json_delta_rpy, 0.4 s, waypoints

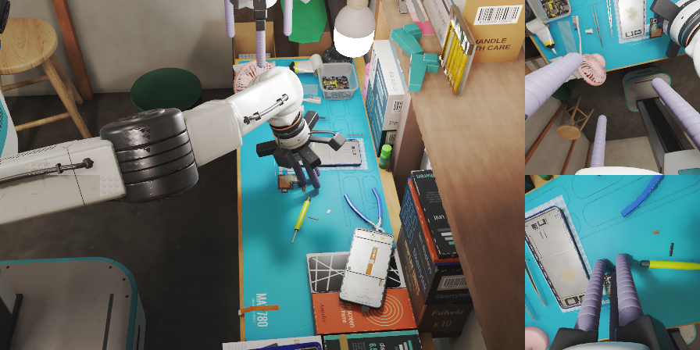R 690 98 19, 32 -2 -95, 41 -90 16, 21. L 592 267 247, 0 0 -100, 0 -100 0, 116. Camera 566 -740 980, 2 66 -75, 100 -4 -1

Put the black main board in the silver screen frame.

{"right": {"position": {"x": 3.3, "y": -0.5, "z": -3.4}, "rotation": {"roll": -0.2, "pitch": 0.6, "yaw": 0.0}}, "left": {"position": {"x": -0.3, "y": 0.1, "z": -0.8}, "rotation": {"roll": 0.1, "pitch": -0.1, "yaw": 0.0}}}
